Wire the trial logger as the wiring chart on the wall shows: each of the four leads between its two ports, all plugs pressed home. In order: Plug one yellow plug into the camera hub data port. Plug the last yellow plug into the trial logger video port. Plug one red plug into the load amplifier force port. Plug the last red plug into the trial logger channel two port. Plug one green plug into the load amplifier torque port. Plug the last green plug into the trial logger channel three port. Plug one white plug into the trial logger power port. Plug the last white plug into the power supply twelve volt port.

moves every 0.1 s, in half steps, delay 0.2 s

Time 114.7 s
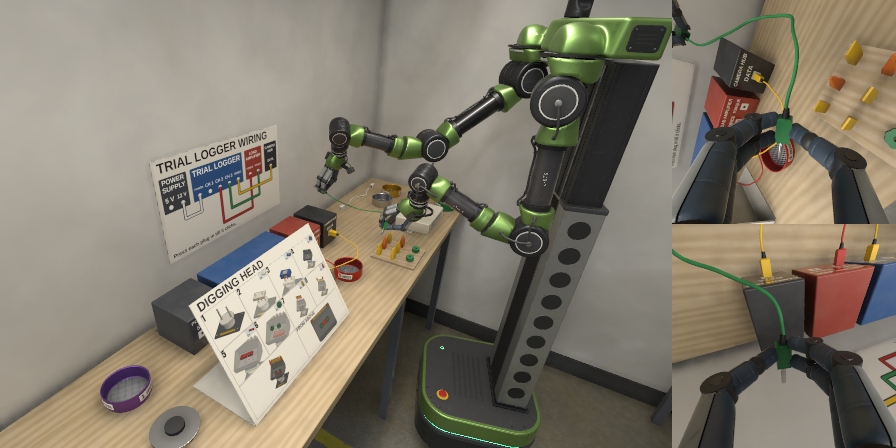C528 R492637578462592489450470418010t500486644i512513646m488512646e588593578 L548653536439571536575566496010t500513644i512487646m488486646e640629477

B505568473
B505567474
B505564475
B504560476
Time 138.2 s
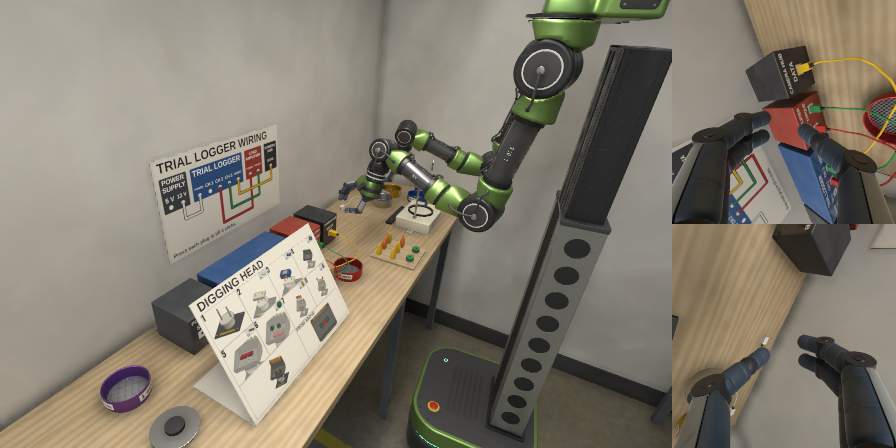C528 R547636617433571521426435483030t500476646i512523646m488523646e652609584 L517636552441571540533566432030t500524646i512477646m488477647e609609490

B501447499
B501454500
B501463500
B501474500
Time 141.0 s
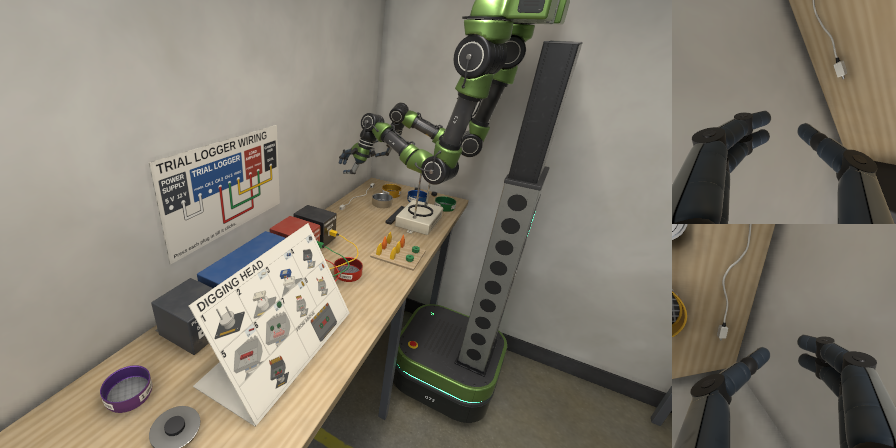C528 R552636702436571530425435493030t500476646i512523646m488523646e653609655 L515636641447571547524566429030t500524646i512477646m488477647e598609568

hold
R502510506497504497500 L501510504499496496500
R504526513492508494500 L502526506499490490500
R506554527484518488500 L502554514498478480500
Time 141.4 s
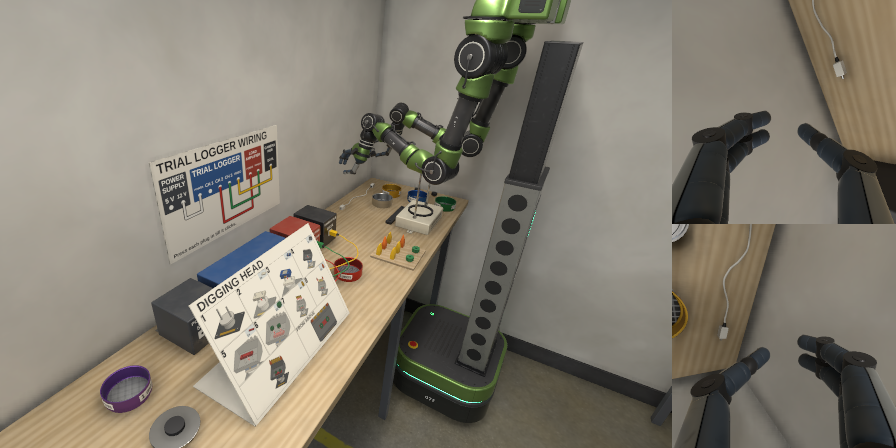C528 R552636702436571530424435493030t500476646i512523646m488523646e653609655 L515636641447571547525566429030t500524646i512477646m488477647e598609568

R506582542474526483500 L502582520497468470500
R508608556468536476500 L500610529494458460500
R509622566462540472500 L500624534492450452500
R512624567461542468500 L502626535489448449500
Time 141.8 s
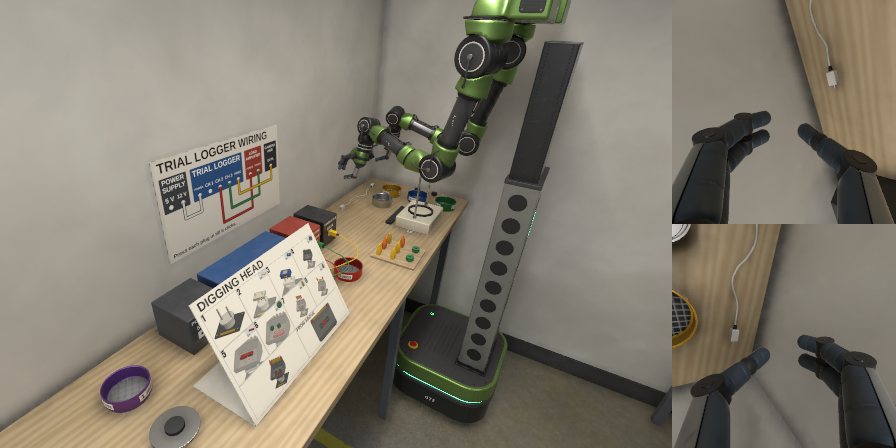C528 R553647707445579528420441508030t500476646i512523646m488523646e647608659 L515647644450578539543560433030t500524646i512477646m488477647e594608573

R513616563463540465500 L505616530485450448500
R515596550467536468500 L509596522484458453500
R515574537472530471500 L511574516484466461500
R513550523479522477500 L511550507487476470500
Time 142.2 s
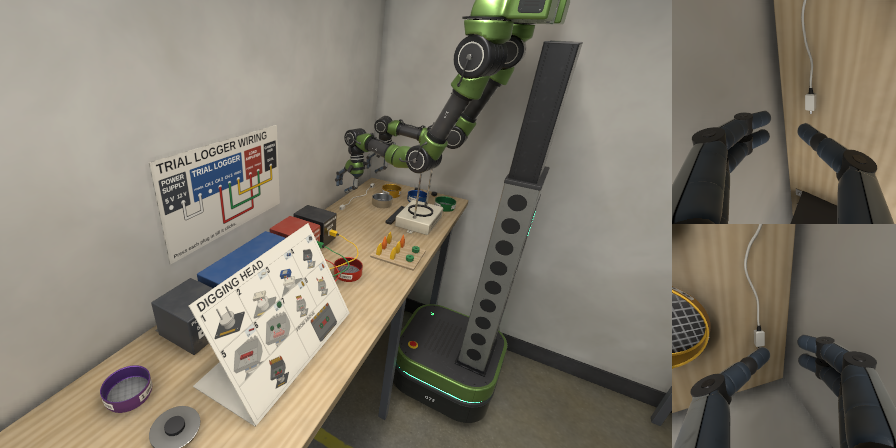C528 R555666717465591521416460536030t500476646i512523646m488523646e635602669 L515666649465591522572541445030t500524646i512477646m488477647e582602584

R511530516485514484500 L509530503490484480500
R508514506491508490500 L506516500494490487500
hold
R504500499
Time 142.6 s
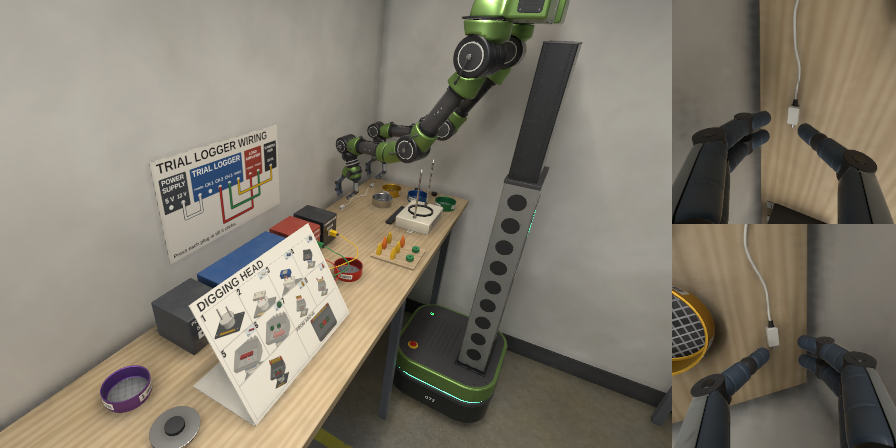C528 R556673720477596515416473547030t500476646i512523646m488523646e627597675 L516673650475596512583528451030t500524646i512477646m488477647e575597591

hold
hold
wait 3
L499498498
hold
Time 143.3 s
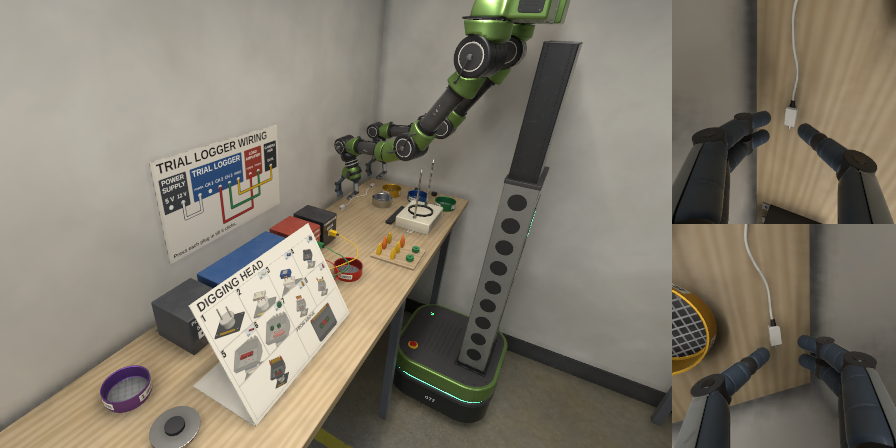C528 R557673720478596514416474548030t500476646i512523646m488523646e626596676 L516673650477597512584526452030t500524646i512477646m488477647e575596592

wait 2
R501510498 L501510496
R503522495 L500522494
R502536493 L500536494500502500500
R502544491 L498542492
R502544491 L498544494
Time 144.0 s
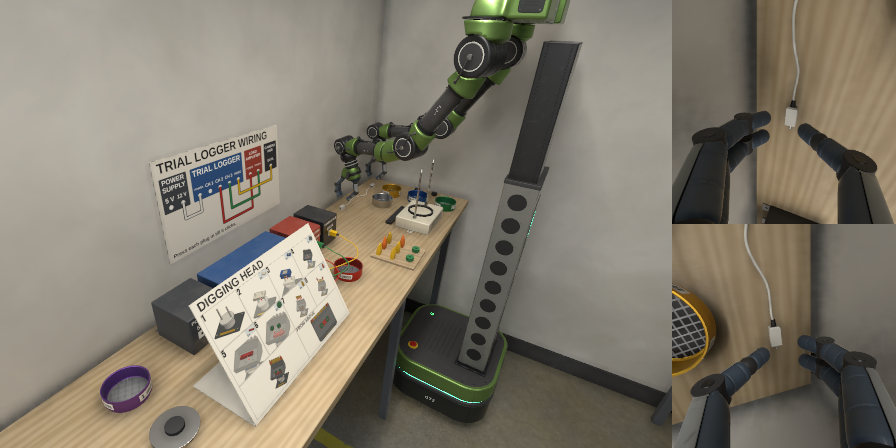C528 R557675720478596514416474548030t500476646i512523646m488523646e626596676 L516675650477597512584526452030t500524646i512477646m488477647e574596592

R500542494 L498542494
R499536496 L499536498
R499530498 L499530498
R499524498 L499524498
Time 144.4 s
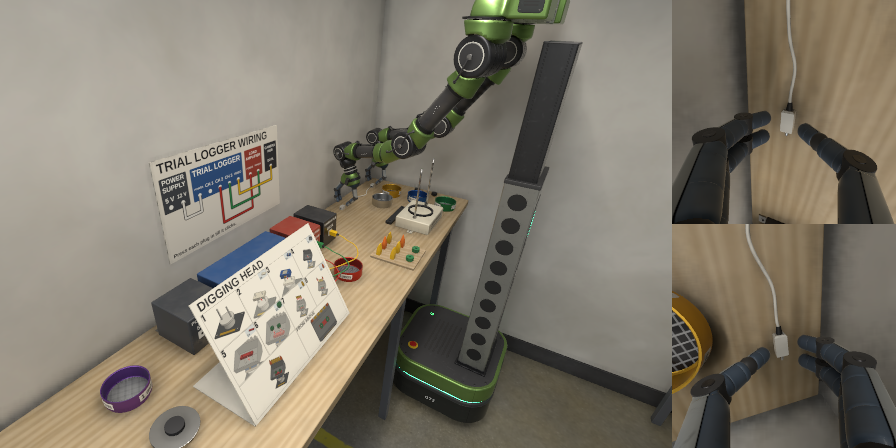C528 R557682719478596514416474548030t500476646i512523646m488523646e624594677 L515682649477597512583526451030t500524646i512477646m488477647e572594594

R502516499 L499518498
R500508500
hold
hold
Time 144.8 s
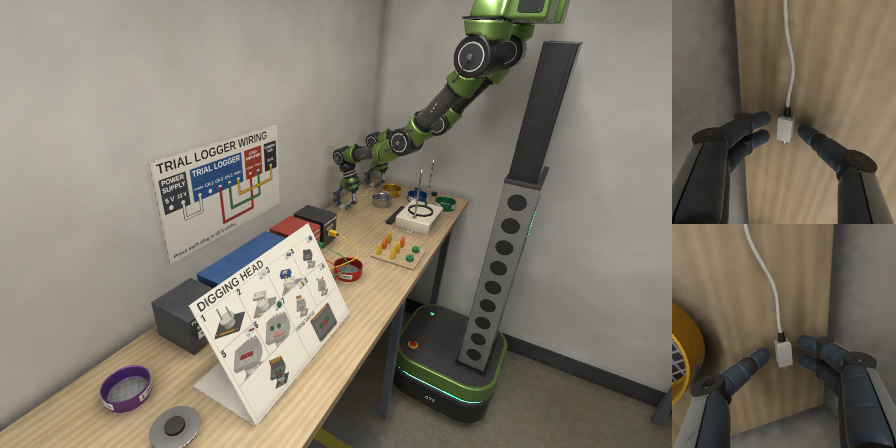C528 R556685719478597514416474548029t500476645i512523646m488523646e622592678 L515685649477597512583526451029t500523645i512477646m488477647e570592595

R500506500t500503500i500496500m500496500 Lt500497500i500504500m500504500
Rt500504500i500495500 Lt500496501i500505500m500505500
Rm500496500 Lm500505500
Rt500503501i500495500m500496500 Lt500497501i500505500m500505500
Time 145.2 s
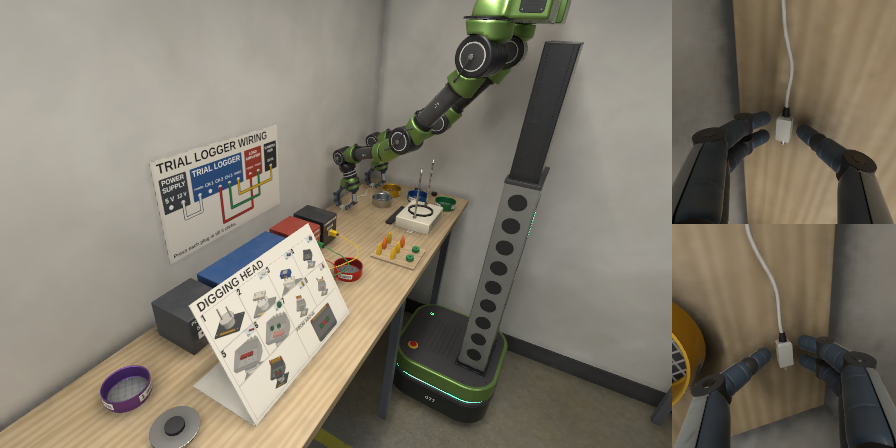C528 R556685719478597514416474548026t500478645i512522646m488522646e621592679 L515686649477597512583526451026t500521645i512479646m488478647e569591596

Rt500503501i500495500m500496500 Lt500496500i500505500m500505500
Rt500503501i500495500m500496500 Lt500496500i500505500m500505500
Rt500504500i500495500m500496500 Lt500499500i500505500m500505500
Rt500499500i500499500m500496500 Lt500496498i500504498m500504498
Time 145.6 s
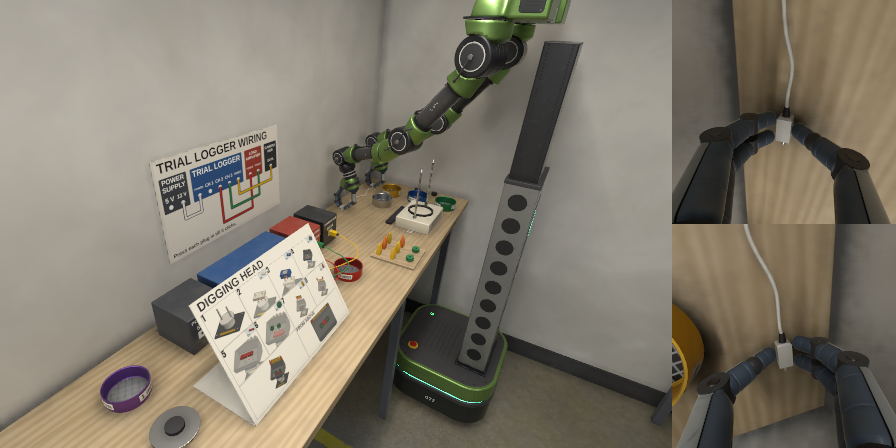C528 R556686719478597514416474548016t500484645i512516647m488517646e621592679 L515686649477597512583526451015t500516645i512484647m488484647e569592596

Rt500505498i500495498m500496499 Lt500484493i500513495m500513495
Rt500516493i500486494m500488495 L502502499t500474486i500520490m500520490
Rt500527486i500479490m500480491 Lt500472484i500523489m500522489
Rt500528484i500477489m500478489 Lm500523489
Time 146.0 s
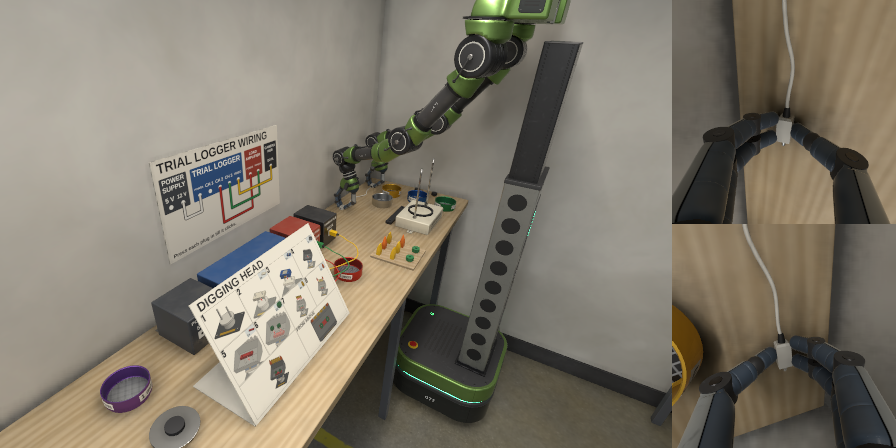C528 R556686719478597514416474548012t500485644i512514646m488515646e621592679 L515686649477597512583526451011t500514644i512486646m488486646e569592596

Ri500477489
Rt500524487i500478490m500480491 Lt500474486
Rt500518492i500483493m500484494
Rm500485494
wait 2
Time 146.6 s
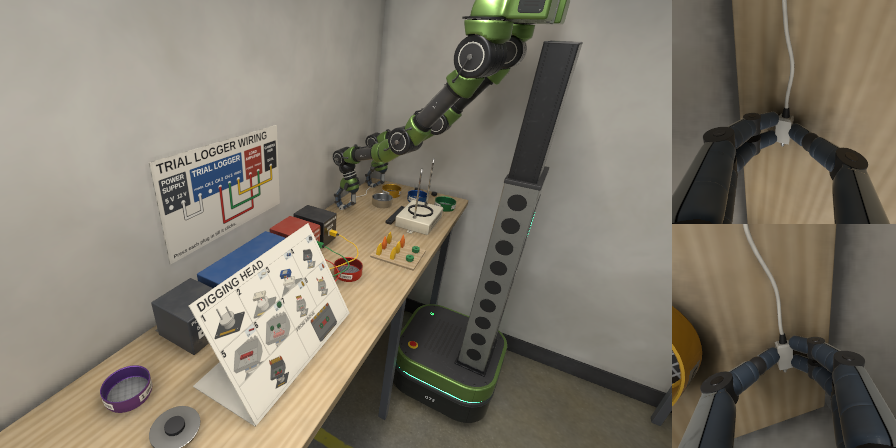C528 R556686720478596514416474548010t500487644i512514646m488514646e621592678 L515686649477597512583526451010t500513643i512486646m488486646e570592596

Lt500486494i500512495m500512495
L501496498t500501500i500501500m500501500
L502492499t500501500i500499500m500499500
L502488499501502498500t500502500i500497500m500497500
L502484501t500502500i500496500m500496500
L502482501501502498500t500506500i500493500m500493500
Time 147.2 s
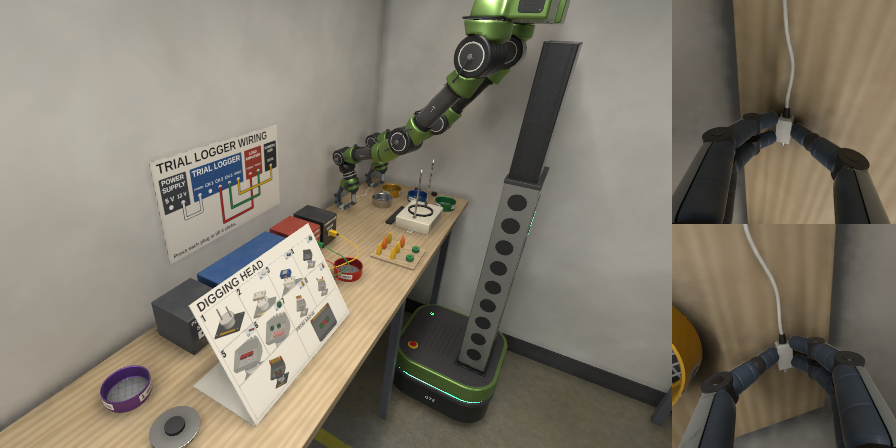C528 R556686720478596514416474548010t500487644i512514646m488514646e621592678 L515686649477597512583526451014t500516644i512485646m488485646e570592595

L502486501501502498500t500507501
hold
hold
Lt500502501
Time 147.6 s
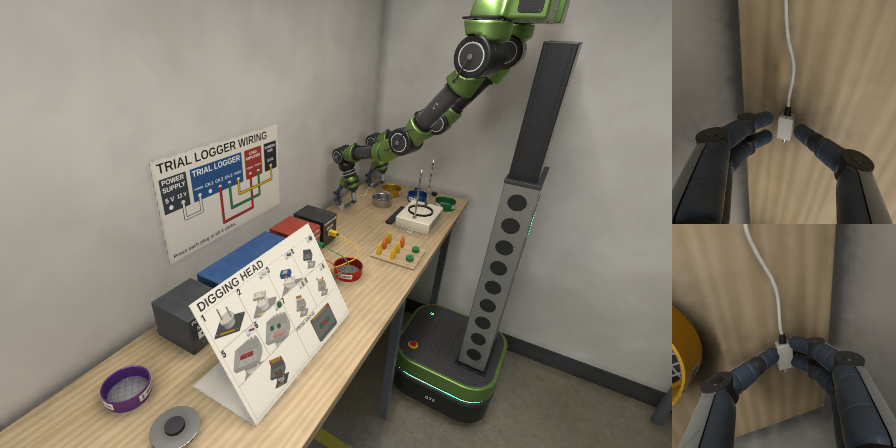C528 R556686719478596514416474548010t500487644i512514646m488514646e621592678 L515684650478597513583525450026t500521645i512478646m488478646e570592595

Rt500519491i500482492m500483493
Rt500522489i500479491m500481491
Rt500525487i500477490m500479490
Rt500520491i500481492m500483493
Rt500518492i500483493m500484493
Rt500519491i500482492m500483493 L501502498
Rt500522489i500480491m500481492 L501508498
Rt500525487i500477489m500479490 L501512498500502500500
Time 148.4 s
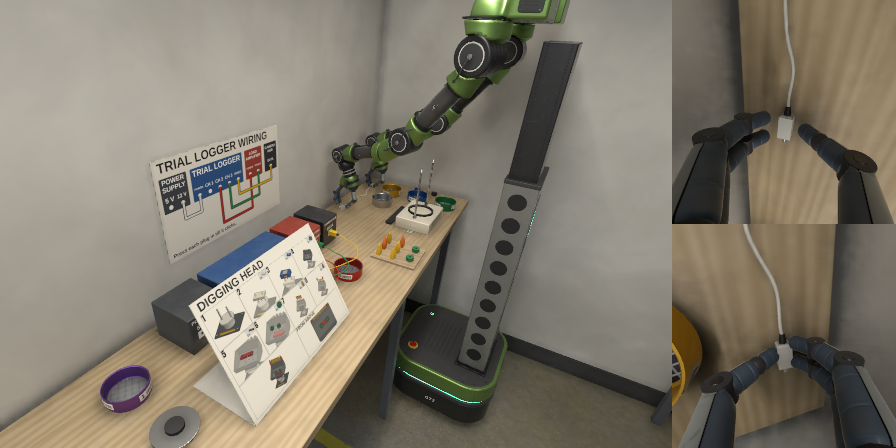C528 R556686719478596514416474548010t500487644i512514646m488514646e621592678 L515684650479597513583525450030t500524646i512477646m488477646e570592595

Rt500526485m500478489 L501514498
L502510499
Rt500526486
Rt500520490i500480491m500482492
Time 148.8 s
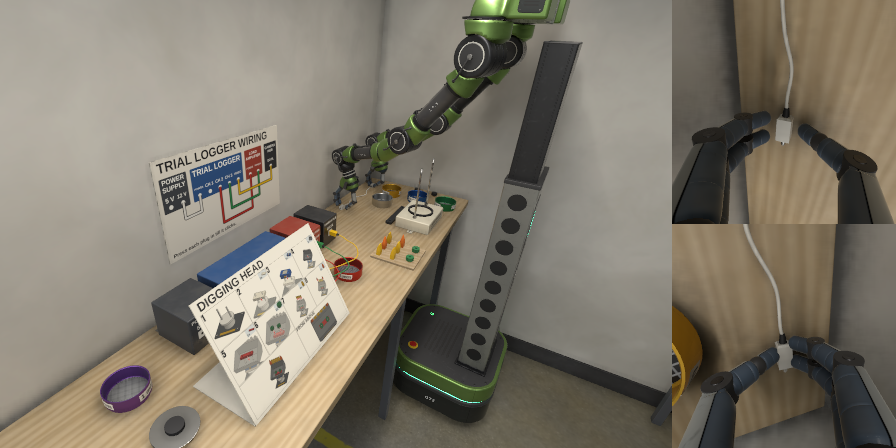C528 R556686719478596514416474548009t500487644i512514646m488514646e621592678 L515685650479597513583524449029t500524645i512477646m488477646e569591596

Rt500517492i500483492m500484493 Lt500497500i500504500m500504500
Lt500496500i500505500m500505500
hold
Lt500496500i500505500m500505500
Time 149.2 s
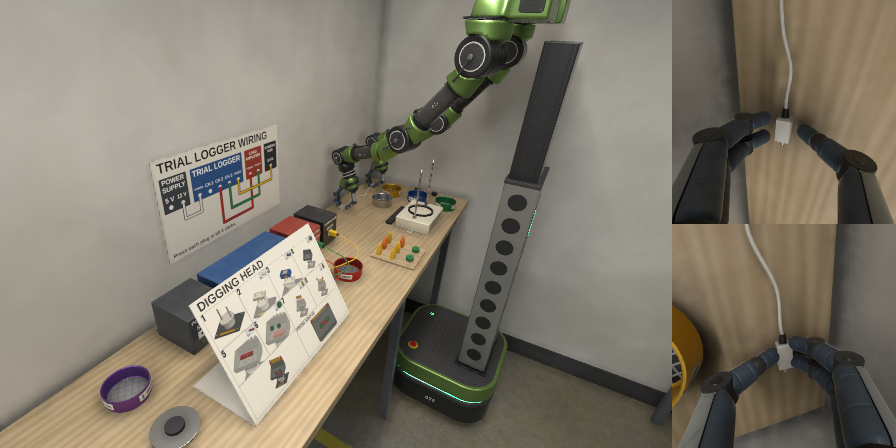C528 R556686719478596514416474548010t500487644i512514646m488514646e621592678 L515686650479597513583524449024t500521645i512480646m488480647e568590597

L501502498t500497501i500505500m500505500
Lt500497501i500505500m500505500
Lt500497501i500505500m500505500
Lt500501500i500501500m500501500
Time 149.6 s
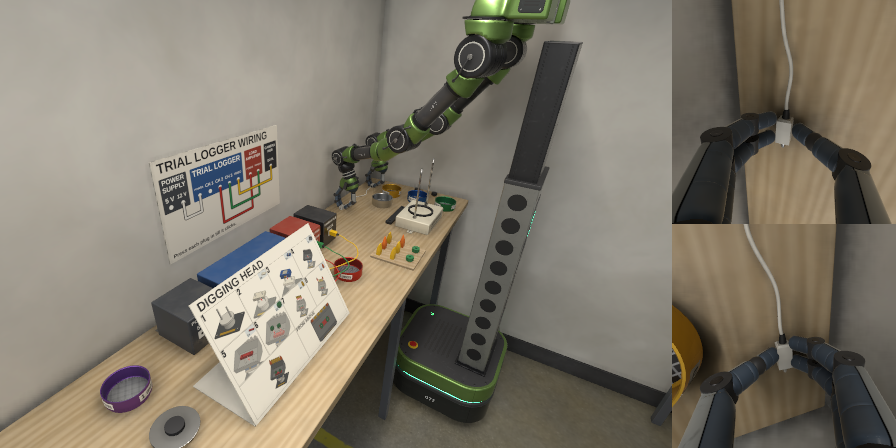C528 R556686719478596514416474548010t500487644i512514646m488514646e621592678 L515686650479597513583524449015t500517645i512485647m488485647e568590597

Lt500489496i500508497m500508497
Lt500478489i500517492m500517492
Lt500471483i500523488m500523488
Rt500519491i500482492
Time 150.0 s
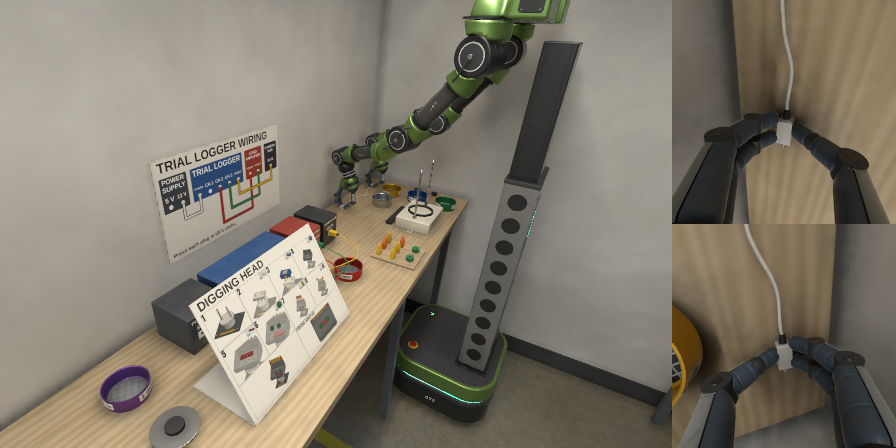C528 R556686720478596514416474548010t500487644i512514646m488514646e621592678 L515686650479597513583525449011t500514645i512486646m488486646e568590597

Rt500522489i500480491m500481491 Lt500476487i500522490m500521490
Rt500524488i500478490m500479490 Lt500482492i500517493m500517493
hold
Rt500518492i500483493m500484493 Lm500516493
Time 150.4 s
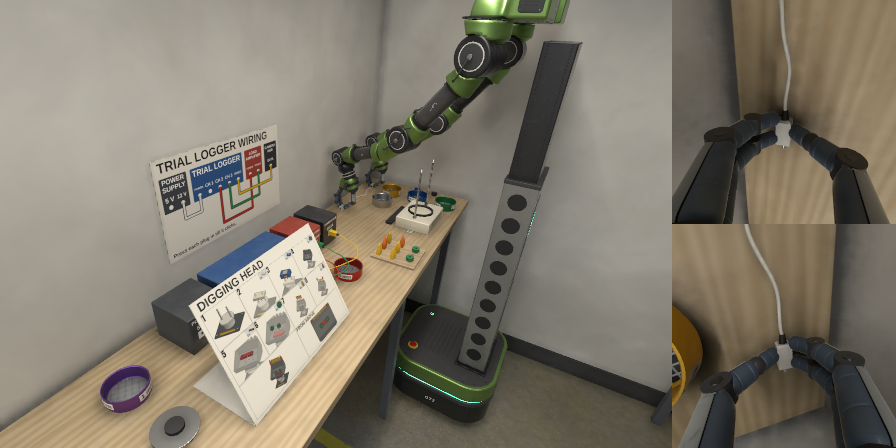C528 R556686719478596514416474548010t500487644i512514646m488514646e621592678 L515686650479597513583525449010t500513644i512487646m488487646e568591596

Rt500517493
R501498498
R501490498t500521490i500481491m500482492 L504490499
R503480495t500524488i500479490m500480491 L506480498
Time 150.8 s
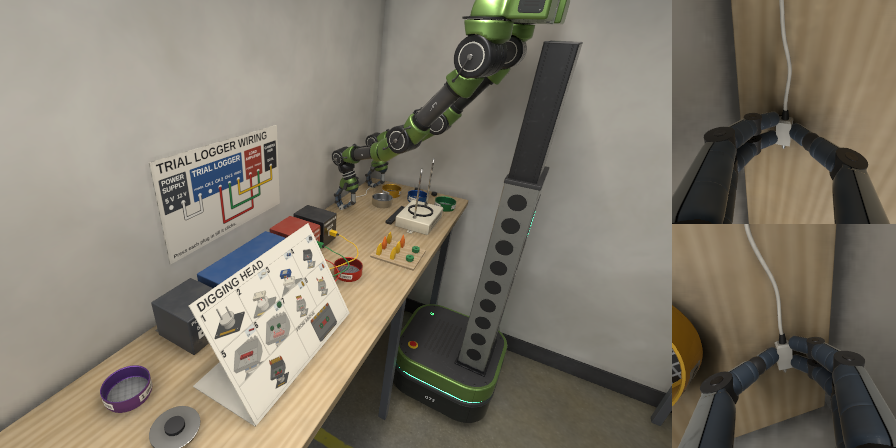C528 R556686719478596514416474548010t500486644i512514646m488514646e621592678 L515686650479597513583525449010t500514644i512487646m488487646e568591596

R502466491t500523488m500481491 L508464500
R502454487t500518492i500484493m500485493 L508452500501502502500
R499438482504498505500 L508440498502504506500
R495426476507496508500 L505432494503510512500
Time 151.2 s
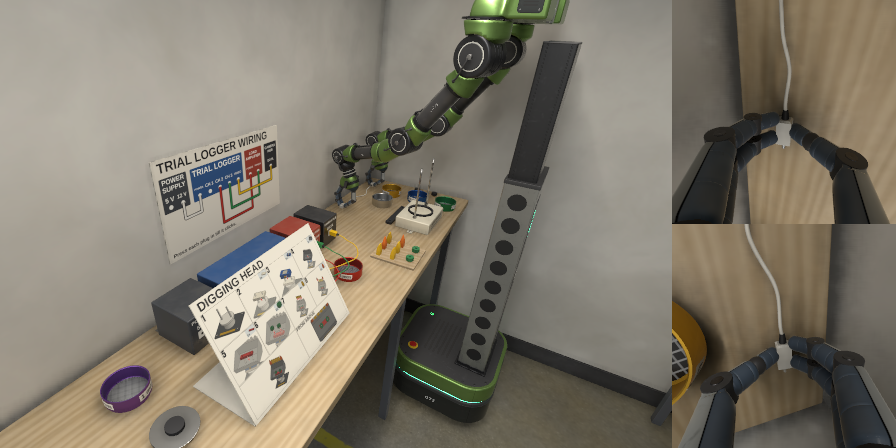C528 R556682719478596514416474548010t500486644i512513646m488513645e624594677 L516682650479597513583525449010t500514644i512487646m488487646e571593594

R486412469511490517500m500485494 L496422487508516521500
R478402461516484525500t500521490i500481492m500483493 L487412477511526530500t500479489i500519491m500519492
R471388452520478534500t500524487i500479490m500481491 L478402463513534538500t500476487i500521490m500521490
R464376444524474539500t500527486i500477489m500479490 L474394454513542542500t500474485i500524488m500523489
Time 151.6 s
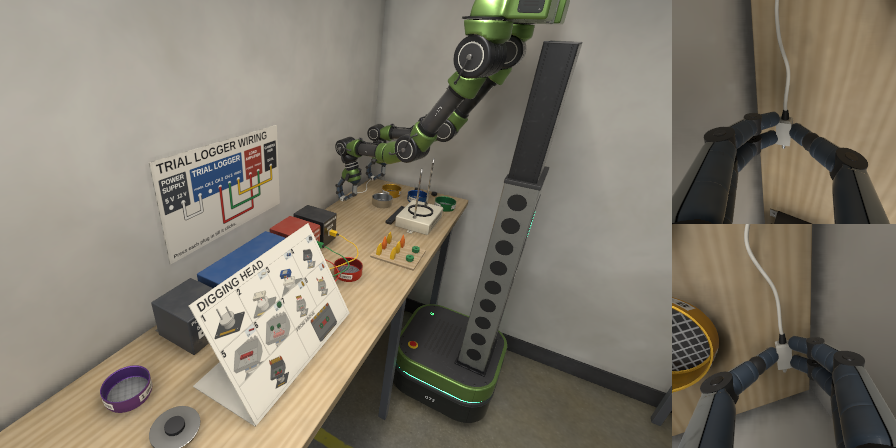C528 R554671715471594518417466544010t500486644i512513646m488513645e631600670 L515672649472594518576533445010t500514644i512487646m488487646e578599588

R462366436527472540500 L469386446509548545500
R461360432527470540500t500526486 L468378443505552546500
R460356430526468538500 L469374438499554546500t500474486
R460354428528468538500 L470372436494552543500
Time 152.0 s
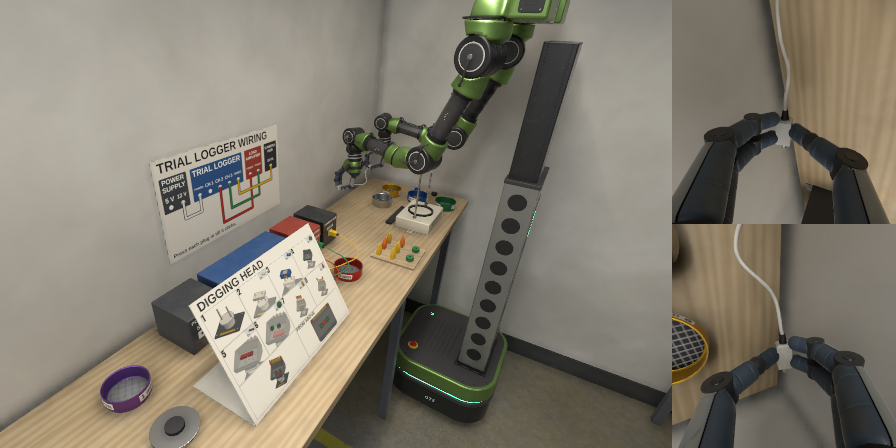C528 R548651707450583524421445527009t500487644i512513646m488513645e640605662 L511655642458585532552551432009t500513644i512487646m488487646e587605577

R460354428527468536500 L472370435491552540500
R460354430527468536500 L475370437488550537500
R465356431527470534500 L477372436486548536500
R465362433527472534500 L480376439483544534500
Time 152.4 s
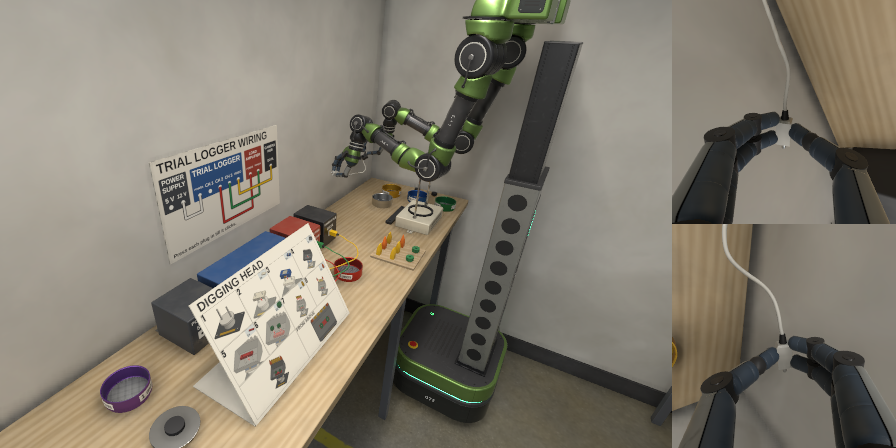C528 R541629696432569524430429505009t500487644i512513646m488513645e645607657 L506635633451576542520557420009t500513644i512487646m488487646e593608570

R469374438526474530500 L482388445484538530500
R473388445523476527500t500524488i500479490m500480491 L486402452485534527500
R479408456519480521500t500518492i500483493m500485493 L488420460487528520500
R485428465513486517500i500484493m500485494 L491436469489522518500
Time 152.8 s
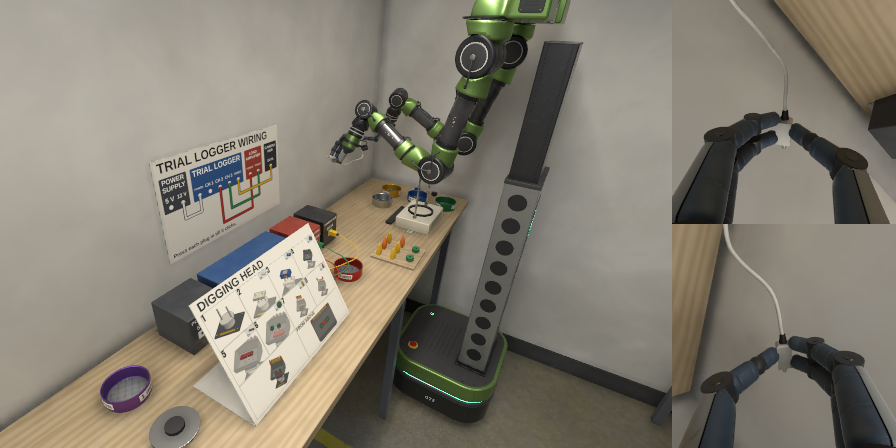C528 R536609686418554522443419486009t500487644i512513646m488513645e645607655 L503618625449572547492551414009t500513644i512487646m488487646e594609568

R491452478510490512500 L494458481t500479490i500520491m500519492
L499476490t500483492i500517492m500516493
hold
R501496498501500502500
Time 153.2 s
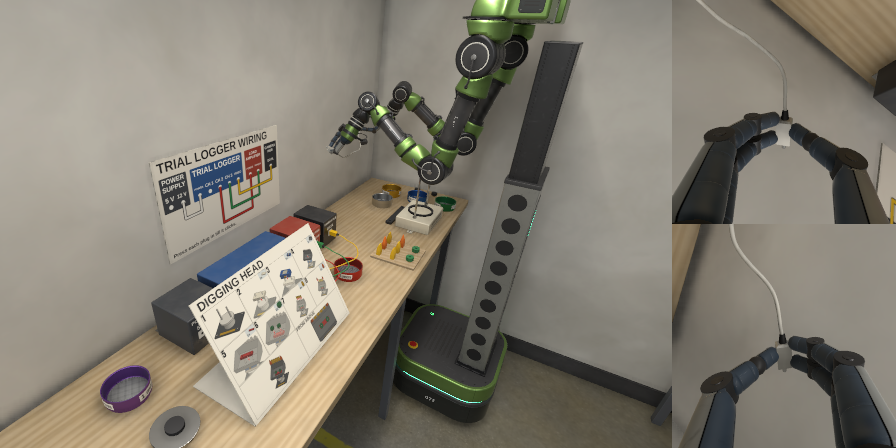C528 R534600682413546519450416477010t500486644i512513646m488513645e644607654 L501610621448570549481546413010t500514644i512487646m488487646e593609567

hold
L502498499
R502498499 L502496499
R502488499e498490501 L502488499e498490501
R502474499e498474501 L502472499e498474501
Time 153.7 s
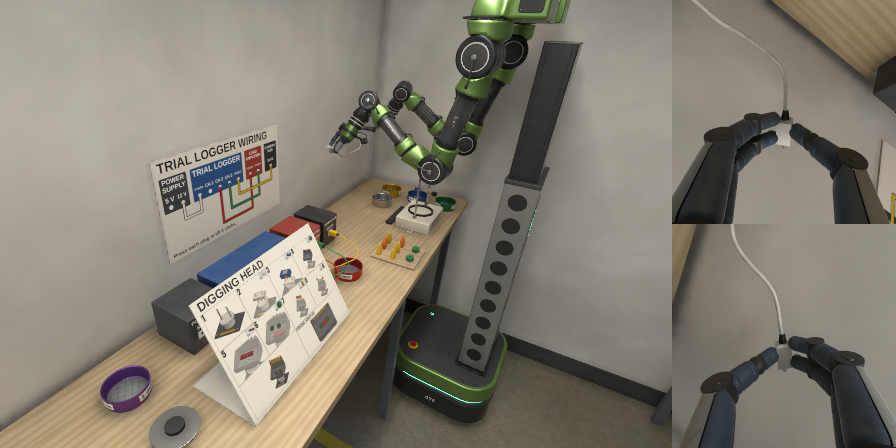C528 R533600682413546519451416477010t500486644i512513646m488513645e644607654 L501609621448570549480546413010t500514644i512487646m488487646e593609567

R504458499e498458501 L502458499e498458501
R504454499e498454501 L502454499e498454501
R504462499e500462500 L504462499e500462500
L504478499
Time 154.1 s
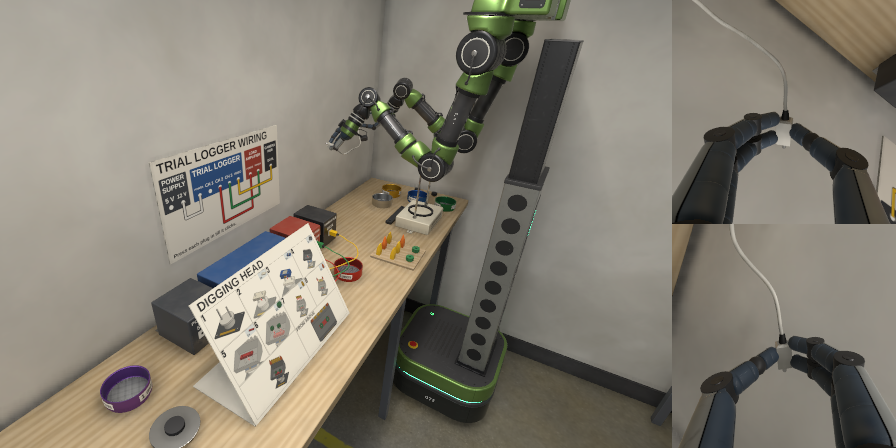C528 R533595682413546519451416477010t500486644i512513646m488513645e644603654 L501605621448570549480546413010t500514644i512487646m488487646e593604567

hold
hold
hold
hold
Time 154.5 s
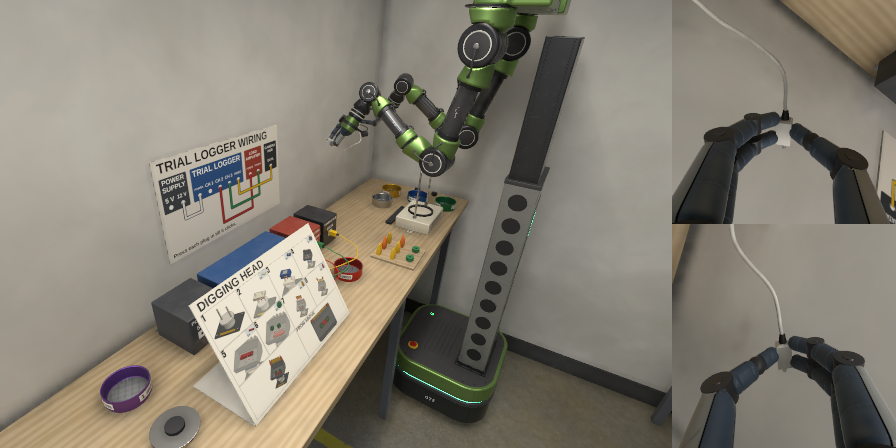C528 R534592682413546519451416477010t500486644i512513646m488513645e644600654 L501602621448570549480546413010t500514644i512487646m488487646e594601567

B494504501
B484512503
B472520506
B462527508
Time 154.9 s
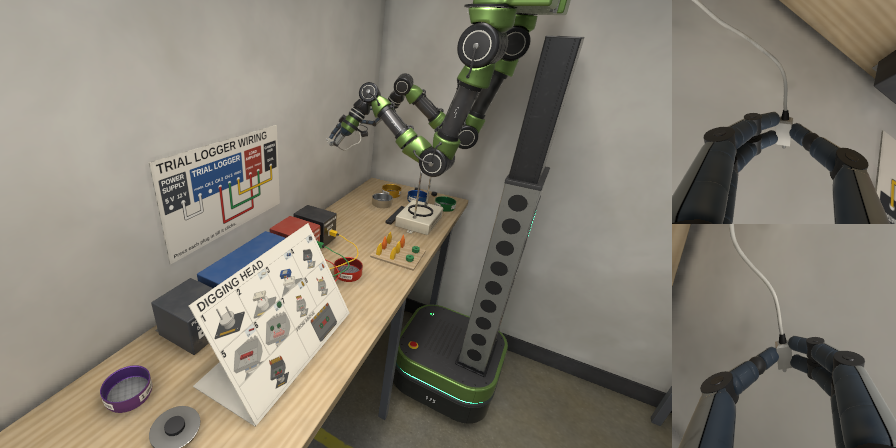C528 R534593680413546519451416477010t500486644i512513646m488513645e645600651 L502602619448571548481545413010t500514644i512487646m488487646e595601564

B454533510
B449537510
B447538511
B448537510
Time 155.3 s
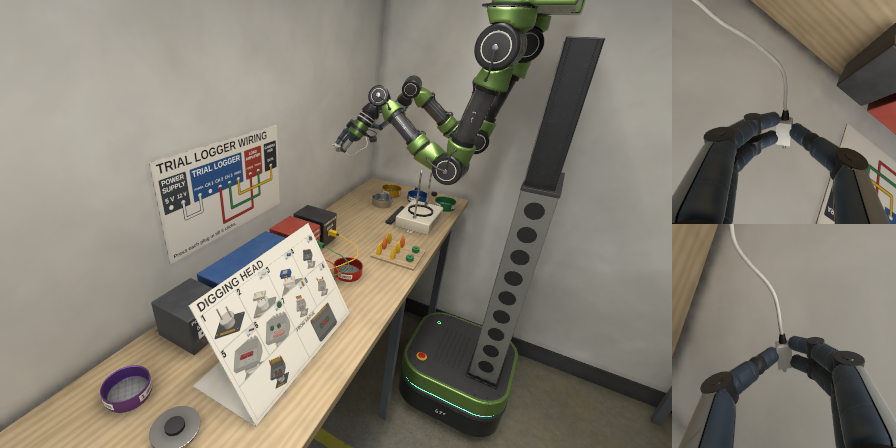C528 R541592655412545517452416475010t500486644i512513646m488513645e652600630 L510602593447570547483546413010t500514644i512487646m488487646e604601542

B453534510
B460529508
B469522507
B479515504
